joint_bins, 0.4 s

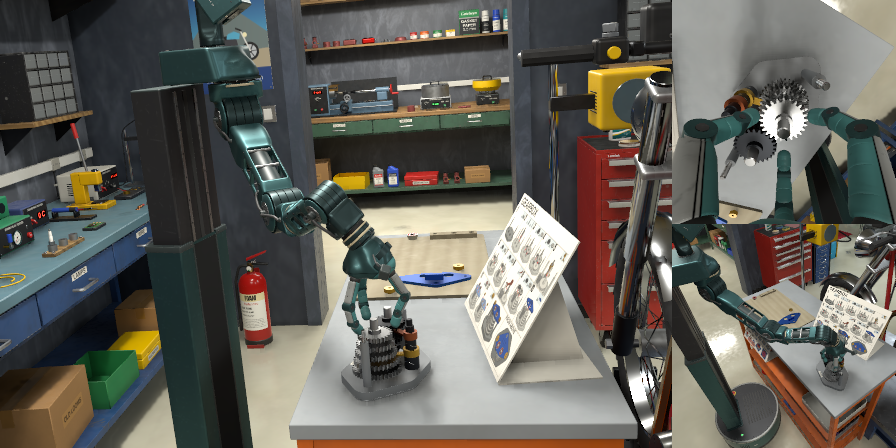R joints 46 51 60 31 -85 131, 531 -382 123, 0 0 -100, -99 -13 0, 65, tips 0 -41 152, 35 20 153, -35 20 153. Torso joints 725. Base. Camera 972 -1595 633, -37 90 -24, 93 36 -9

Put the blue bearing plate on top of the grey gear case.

113 126 160 121 108 153 112 128 129 128 128 128 128 129 127 128 128 128 128 128
